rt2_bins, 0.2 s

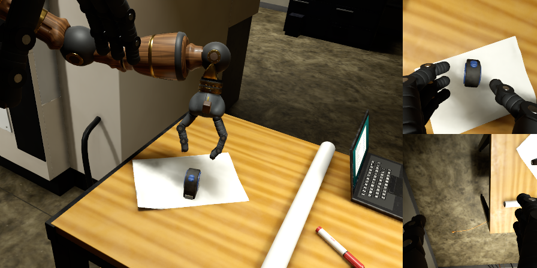R 679 41 516, 0 0 -100, 0 100 0, 126, tips 0 -75 145, 23 74 147, 0 74 147, -23 74 147. L 629 483 135, 11 -39 -92, -95 -32 2, 57, tips 0 38 145, 23 -37 147, 0 -37 147, -23 -37 147. Camera 957 -217 672, -36 76 -54, 88 47 9

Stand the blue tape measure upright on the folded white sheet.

0 128 128 128 128 128 128 0 128 128 128 128 128 128 128 128 128 128 128 128 129 147 152 110 129 136 138 128 128 128 128 128 128 128 128 128 128 128 128
